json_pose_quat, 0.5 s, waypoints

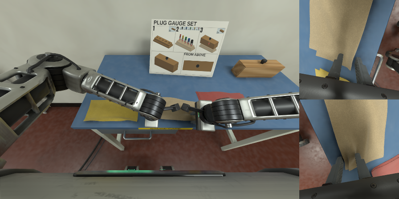R 316 -208 881, 34 -1 -94, 94 -7 34, 28. L 328 -11 884, 34 -1 -94, -94 7 -34, 28. Base. Head 0 54. Camera 113 0 1317, 58 0 -81, 0 -100 0
{"right": {"position": [0.316, -0.208, 0.881], "rotation": [0.120, 0.721, 0.671, 0.125], "gripper": 0.028}, "left": {"position": [0.328, -0.011, 0.884], "rotation": [0.124, -0.671, 0.721, -0.121], "gripper": 0.028}, "base": [0.000, 0.000, 0.000], "head": [-0.002, 0.949]}

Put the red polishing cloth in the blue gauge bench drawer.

{"right": {"position": [0.318, -0.209, 0.916], "rotation": [0.107, 0.714, 0.684, 0.108]}, "left": {"position": [0.330, -0.011, 0.911], "rotation": [0.122, -0.675, 0.719, -0.118]}, "head": [-0.005, 0.948]}
